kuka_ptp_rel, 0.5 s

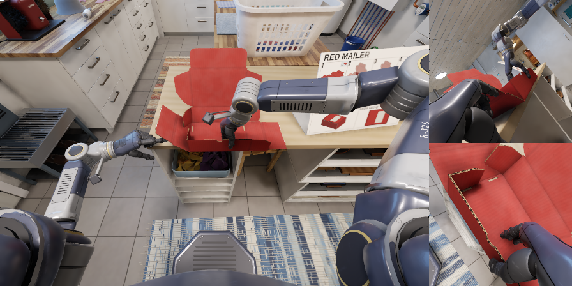R joints 26 103 -106 97 88 -64 50, 446 -61 940, -34 -16 -93, 86 35 -37, 52, tips 22 40 123, 21 104 125, 4 110 125, -12 107 121, -28 104 102. L joints 84 38 -76 80 123 -83 -90, 435 213 925, 24 -73 -64, -20 61 -77, 70, tips 15 12 123, 15 -103 124, 6 -43 75, -10 -40 66, -22 -39 60. Torso joints 571. Base. Head 0 54. Camera 102 1 1426, 58 0 -81, 0 -100 0

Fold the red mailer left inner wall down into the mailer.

R: PTP_REL {A1 0.06, A2 0.20, A3 0.21, A4 0.03, A5 0.24, A6 -0.19, A7 -0.09}
R: GRIP(37.1)
L: PTP_REL {A1 0.00, A2 0.13, A3 0.08, A4 0.25, A5 0.07, A6 0.07, A7 0.30}
L: GRIP(96.0)
L: SET_index({index_x 4.5, index_y -0.2, index_z 1.0})
L: SET_middle({middle_x -1.5, middle_y -59.0, middle_z 43.7})
L: SET_ring({ring_x -2.3, ring_y -62.2, ring_z 55.9})
L: SET_little({little_x -7.4, little_y -61.7, little_z 44.4})
